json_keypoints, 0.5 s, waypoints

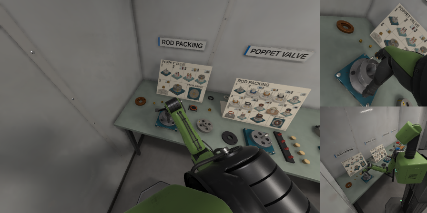R 507 -283 93, -2 -2 -100, 90 -44 -1, 96, tips 15 -18 120, 21 112 121, 4 113 122, -12 113 118. Base. Head -26 49. Camera 121 -34 685, 59 -29 -75, -44 -90 0
{"arm": {"points": [509.8, -280.5, 213.2, 454.8, -257.9, 93.9, 559.2, -308.4, 92.5], "thumb": [14.7, -18.3, 120.0], "index": [21.0, 111.7, 121.1], "middle": [3.6, 112.8, 122.0], "ring": [-12.5, 113.0, 118.4]}, "base": [0.0, 0.0, 0.000], "head": [-0.451, 0.849]}

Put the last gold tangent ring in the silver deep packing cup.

{"arm": {"points": [579.7, -297.3, 280.7, 528.7, -271.6, 160.3, 630.7, -326.8, 161.2], "thumb": [14.9, -18.0, 120.4], "index": [21.1, 111.5, 121.2], "middle": [3.6, 112.7, 122.0], "ring": [-12.4, 113.0, 118.4]}}
